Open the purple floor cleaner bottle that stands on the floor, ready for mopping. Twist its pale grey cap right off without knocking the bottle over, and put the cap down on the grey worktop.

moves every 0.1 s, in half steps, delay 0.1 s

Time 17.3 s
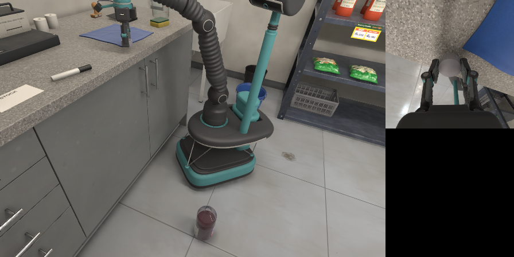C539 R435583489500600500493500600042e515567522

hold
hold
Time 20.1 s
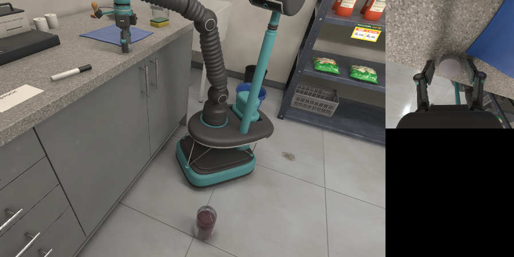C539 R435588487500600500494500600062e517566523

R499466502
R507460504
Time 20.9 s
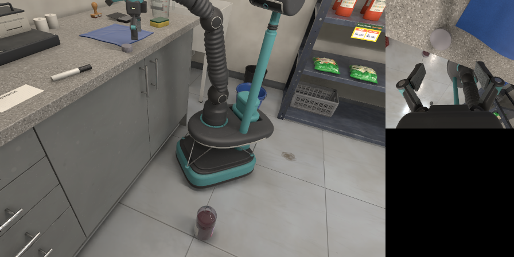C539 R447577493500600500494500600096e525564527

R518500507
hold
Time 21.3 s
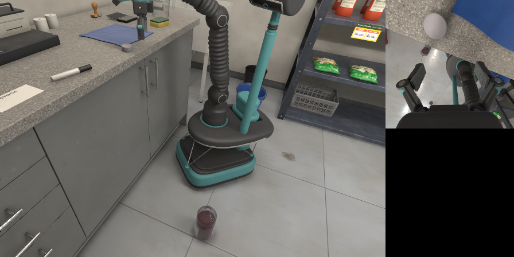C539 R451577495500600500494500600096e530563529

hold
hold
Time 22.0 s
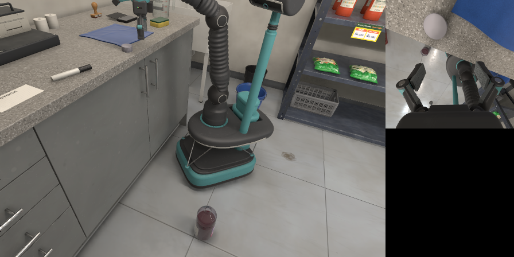C539 R451577495500600500494500600096e530563529

done
